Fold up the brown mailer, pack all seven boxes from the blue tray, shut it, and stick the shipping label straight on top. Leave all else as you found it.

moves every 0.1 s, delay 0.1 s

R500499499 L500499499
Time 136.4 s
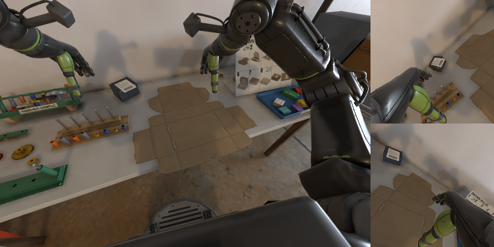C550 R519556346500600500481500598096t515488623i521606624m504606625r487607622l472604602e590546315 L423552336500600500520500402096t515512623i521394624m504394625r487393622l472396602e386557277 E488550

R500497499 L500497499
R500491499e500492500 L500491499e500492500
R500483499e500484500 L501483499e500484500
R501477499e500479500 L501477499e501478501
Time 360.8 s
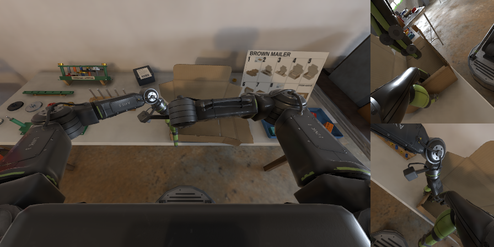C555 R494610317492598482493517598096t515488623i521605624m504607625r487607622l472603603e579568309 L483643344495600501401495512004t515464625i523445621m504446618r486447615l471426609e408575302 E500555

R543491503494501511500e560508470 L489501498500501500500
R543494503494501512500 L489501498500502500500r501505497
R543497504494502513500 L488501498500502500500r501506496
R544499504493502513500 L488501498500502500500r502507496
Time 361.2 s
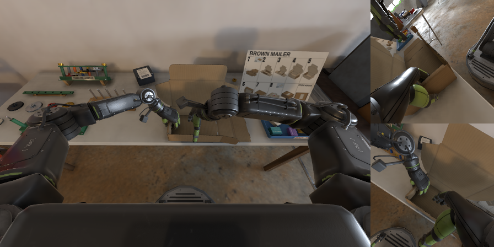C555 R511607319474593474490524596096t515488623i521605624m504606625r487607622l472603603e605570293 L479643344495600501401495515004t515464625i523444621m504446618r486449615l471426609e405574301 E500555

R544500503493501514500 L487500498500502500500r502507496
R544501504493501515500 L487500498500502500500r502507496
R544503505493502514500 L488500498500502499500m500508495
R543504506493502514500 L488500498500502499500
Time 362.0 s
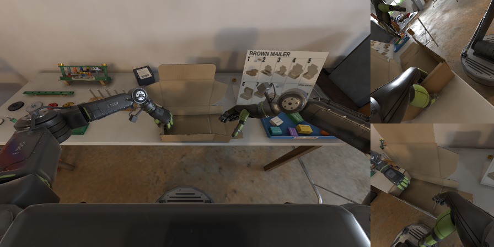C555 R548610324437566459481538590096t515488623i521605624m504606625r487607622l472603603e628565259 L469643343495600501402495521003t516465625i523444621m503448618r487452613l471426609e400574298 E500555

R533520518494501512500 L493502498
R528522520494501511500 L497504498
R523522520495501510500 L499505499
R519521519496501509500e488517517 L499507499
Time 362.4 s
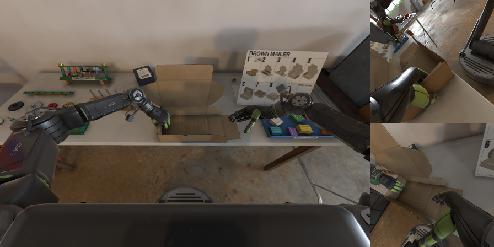C555 R561618333425549455475542587096t515488623i521605624m504606625r487607622l472603603e625572263 L467643343495600501403494522003t516465625i523444621m503448617r487452613l471426609e399574297 E500555

R515518516497501507500
R511512512498501504500
R505506506
R501501502500500500500
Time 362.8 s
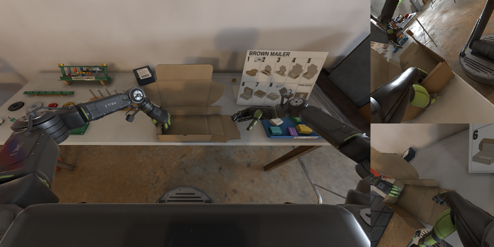C555 R568625339420540454472544586096t515488623i521605624m504606625r487607622l472603603e621577268 L467643344495600501403494522003t516465625i523444621m503448617r487453613l471426609e399574298 E500555

hold
hold
hold
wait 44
R497499509
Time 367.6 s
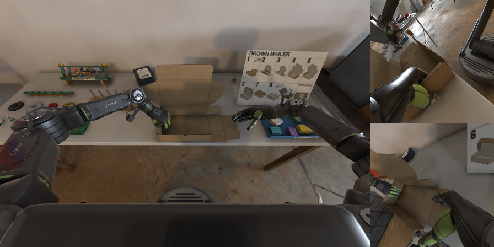C555 R568625339421540454472543586096t515488623i521605624m504606625r487607622l472603603e621577268 L467643344495600501403494522003t516465625i523444621m503448617r487453613l471426609e399574298 E500555

R496500519
R494500527
R493500530
R491500530500499500500
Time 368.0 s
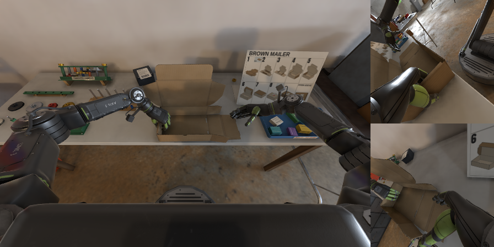C555 R566625348421540454472543586096t515488623i521605624m504606625r487607622l472603603e614579278 L467643344495600501403494522003t516465625i523444621m503448617r487453613l471426609e399574298 E500555

R490500529500498500500
R485501527500496499500
R480501523500493499500
R476501515500491500500
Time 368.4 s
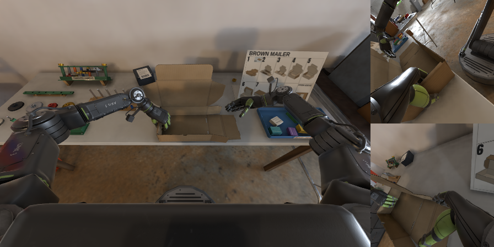C555 R561626360423539450468544584096t515488623i521605624m504606625r487607622l472603603e599580293 L467643343495600501403494522003t516465625i523444621m503448617r487453612l471426609e399574298 E500555

R476501508501491500500
R480501504501492499500
R485500501500494499500
R493500493500497500500
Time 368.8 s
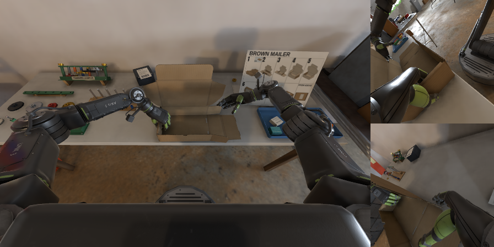C555 R553627364429540442458543580096t515488623i521605624m504606625r487607622l472603603e588578301 L467643343495600501403495522003t516465625i523444621m503448617r487453612l471426609e399574297 E500555

R499499484
R503498480e534506476
R501498480500502500500e531503477
R497499481500503500500
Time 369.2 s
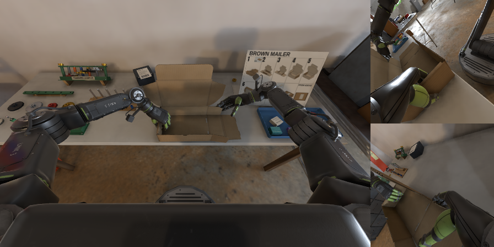C555 R552627357431540440456543579096t515488623i521605624m504607625r487607622l472603603e599581293 L467643343495600501403494522003t516465625i523444621m503448617r487453612l471426609e399574297 E500555

R494499480500506500500
R493499481500508500500m501499500
R490499481499510500500
R486499482499511500500i499498501
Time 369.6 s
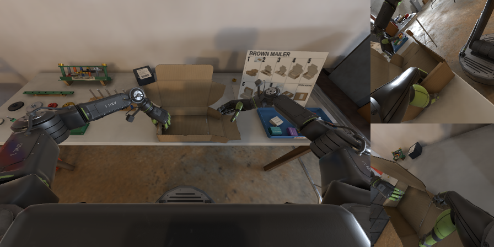C555 R550627351426540446463543582096t515488623i522607623m504607625r487607622l472603603e608582284 L467643343495600501403495522003t516465625i523444621m503448617r487453613l471426609e399574297 E500555

R484499482500511500500
R482499483500511501500i499497501
R480499486500511501500m499500500
R478499488500511500500i500497501
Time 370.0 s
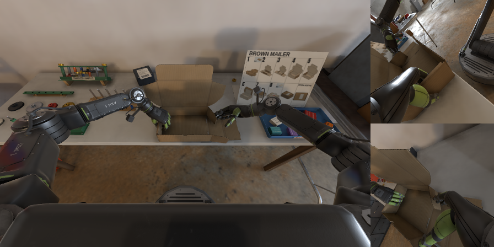C555 R542627343417540461479543588096t515488623i521607624m505606625r487607622l472603603e617581272 L467643344495600501403494522003t516465625i523444621m503448617r487453612l471426609e399574298 E500555

R478499491500510500500e507493494
R478499493500510500500
R478499496500509500500i500497500
R479499498499509500500i500497501
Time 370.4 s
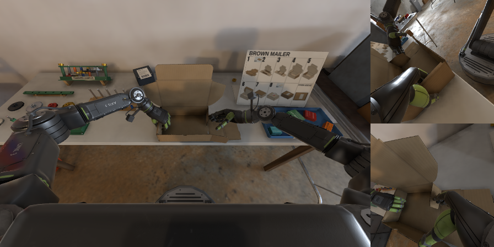C555 R534626341412540473492543590096t515488623i521605624m504606625r487607622l472603603e619578270 L467643344495600501403494522003t516465625i523444621m503448617r487453612l471426609e399574298 E500555

R479499500499509500500i501497501
R480499503500509500500i501497501
R481499504500508500500i501496501
R483499505500507500500i500497501
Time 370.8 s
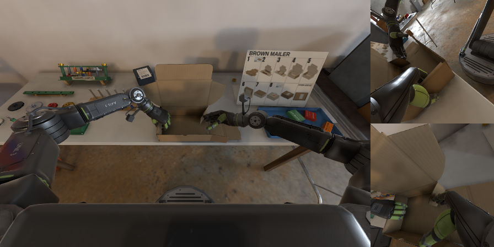C555 R524626342409540486506544590096t515488623i521601625m504606625r487607622l472603603e617577274 L467643344495600501403494522003t516465625i523444621m503448617r487453612l471426609e399574298 E500555

R485499505500507500500i500496501
R487500506500507500500
R489499507500506500500i500499500
R491499507500506500500
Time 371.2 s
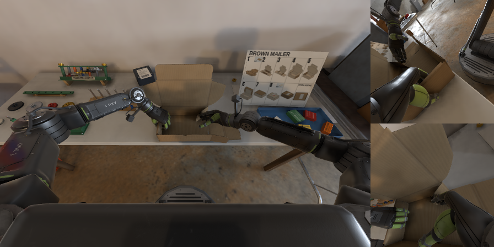C555 R518626344408540495515544589096t515488623i521597626m504606625r487607622l472603603e614582275 L467643344495600501403494522003t516465625i523444621m503448617r487453612l471426609e399574298 E500555

R493500506500505500500
R494500505500503500500i501502500
hold
hold
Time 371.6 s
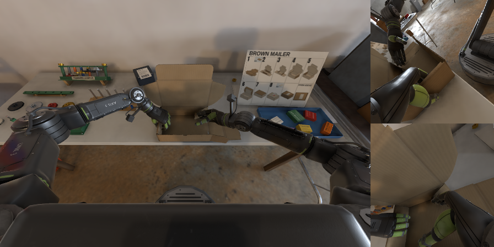C555 R515626347408540501520544588096t515488623i521598626m504606625r487607622l472603603e612586276 L467643344495600501403495522003t516465625i523444621m503448617r487453612l471426609e399574298 E500555

hold
Ri500501499
Ri500502499
hold
hold
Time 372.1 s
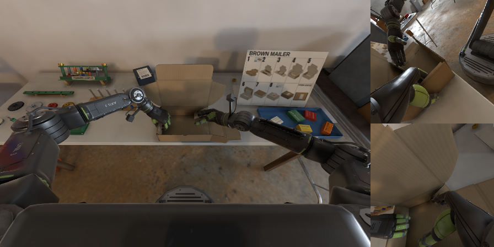C555 R515626347408540501520544588096t515488623i521599626m504606625r487607622l472603603e612586276 L467643344495600501403495522003t516465625i523444621m503448617r487453612l471426609e399574298 E500555

hold
Ri500501500
Ri499500500
hold
Ri500499500
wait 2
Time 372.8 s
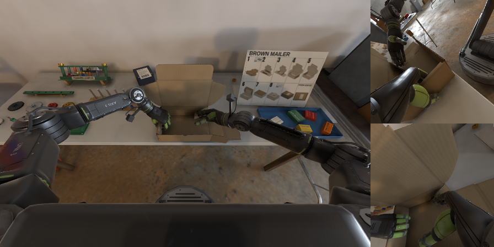C555 R516626347408540501520544588096t515488623i520597626m504606625r487607622l472603603e612586276 L467643344495600501403494522003t516465625i523444621m503448617r487453612l471426609e399574298 E500555

hold
Ri500499500
hold
hold
hold
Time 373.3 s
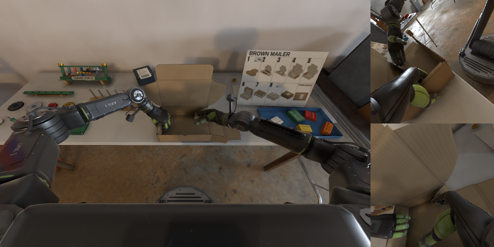C555 R516626347408540501520544588096t515488623i520596626m504606625r487607622l472603603e612586276 L467643344495600501403494522003t516465625i523444621m503448617r487453612l471426609e399574298 E500555

Ri501499501
R499499500
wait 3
Ri500501499
Ri500502499
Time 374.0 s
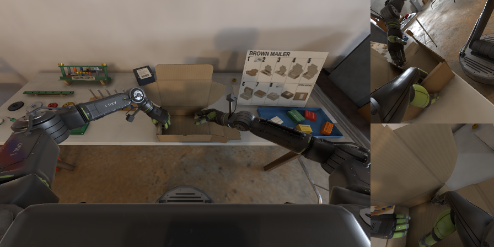C555 R515626347408540501520544588096t515488623i521595627m504606625r487607622l472603603e612586276 L467643344495600501403495522003t516465625i523444621m503448617r487453612l471426609e399574298 E500555

Ri500501500
hold
hold
Ri500502499
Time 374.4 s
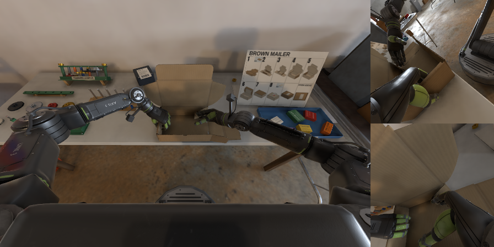C555 R515626347408540501520544588096t515488623i521595627m504606625r487607622l472603603e612586276 L467643344495600501403495522003t516465625i523444621m503448617r487453612l471426609e399574298 E500555

Ri500503499
hold
Ri500501500
hold
